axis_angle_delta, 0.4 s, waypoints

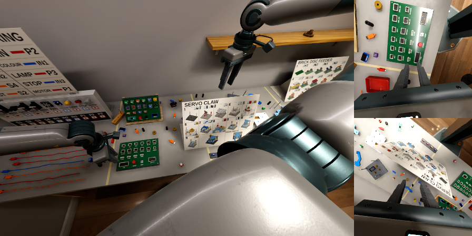R 376 -493 334, 0 0 -100, 0 100 0, 50. L 445 119 92, 0 0 -100, -99 11 0, 27. Base. Head -33 54. Camera 115 -42 699, 49 -32 -81, -55 -84 0

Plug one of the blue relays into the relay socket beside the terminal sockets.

right position: 0.1 0.0 -0.1; rotation: -0.31 0.95 -0.02 0.2
left position: 8.1 11.0 -0.6; rotation: 0.01 0.00 1.00 49.2; gripper: 3.2
base: 0.1 0.0 0.0
